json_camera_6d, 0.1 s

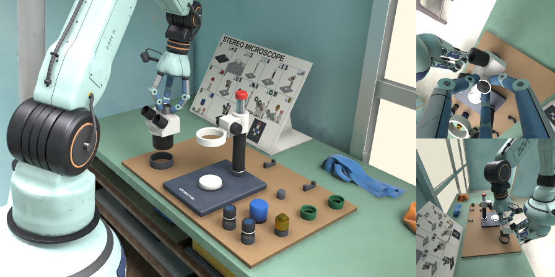R -113 -88 1324, -21 93 29, 77 -3 64, 22, tips 0 -20 146, 14 8 145, -18 10 145. Base. Camera 701, 1 -90 -44
{"arm": {"position": [-0.113, -0.088, 1.324], "rotation": [-0.606, -0.357, 0.711, 0.768, -0.031, 0.639], "gripper": 0.022, "thumb": [0.000, -0.020, 0.146], "index": [0.014, 0.008, 0.145], "middle": [-0.018, 0.010, 0.145]}, "base": [0.000, 0.000, 0.000]}

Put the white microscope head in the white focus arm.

{"arm": {"position": [-0.093, -0.111, 1.287], "rotation": [-0.613, -0.348, 0.710, 0.763, -0.028, 0.645], "gripper": 0.007, "thumb": [0.000, -0.003, 0.137], "index": [-0.004, -0.003, 0.133], "middle": [0.003, -0.004, 0.132]}, "base": [0.000, 0.000, 0.000]}
